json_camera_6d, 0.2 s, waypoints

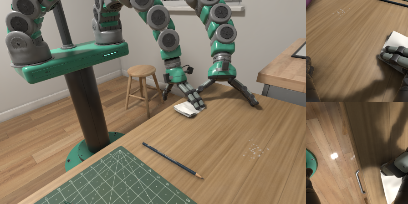R 106 12 698, 22 93 28, 51 13 -85, 126, tips 0 -102 125, 12 101 129, -12 102 129. L 230 11 620, -8 99 -14, -96 -4 26, 126, tips 0 102 125, 12 -102 129, -12 -101 130. Camera 1099, -6 -86 -51
{"right": {"position": [0.106, 0.012, 0.698], "rotation": [0.828, -0.334, 0.449, 0.513, 0.131, -0.848], "gripper": 0.126, "thumb": [0.000, -0.102, 0.125], "index": [0.012, 0.101, 0.129], "middle": [-0.012, 0.102, 0.129]}, "left": {"position": [0.230, 0.011, 0.620], "rotation": [-0.255, -0.157, -0.954, -0.964, -0.040, 0.264], "gripper": 0.126, "thumb": [0.000, 0.102, 0.125], "index": [0.012, -0.102, 0.129], "middle": [-0.012, -0.101, 0.130]}}

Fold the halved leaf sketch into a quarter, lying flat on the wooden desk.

{"right": {"position": [0.114, 0.017, 0.690], "rotation": [0.827, -0.329, 0.457, 0.524, 0.155, -0.837], "gripper": 0.126, "thumb": [0.000, -0.102, 0.125], "index": [0.012, 0.101, 0.129], "middle": [-0.012, 0.101, 0.129]}, "left": {"position": [0.241, 0.019, 0.611], "rotation": [-0.286, -0.164, -0.944, -0.957, 0.001, 0.290], "gripper": 0.126, "thumb": [0.000, 0.100, 0.127], "index": [0.012, -0.102, 0.128], "middle": [-0.012, -0.103, 0.128]}}
